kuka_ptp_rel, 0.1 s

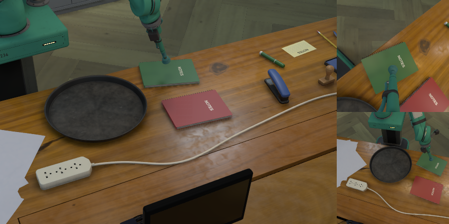R joints -42 25 22 92 24 42 38, 429 472 72, -10 36 -93, 58 78 24, 40. Torso joints 530. Camera 1750 -346 1148, -64 41 -65, 51 86 4

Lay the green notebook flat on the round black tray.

PTP_REL {A1 -1.36, A2 0.93, A3 -0.79, A4 -0.44, A5 -3.63, A6 -0.56, A7 4.46}
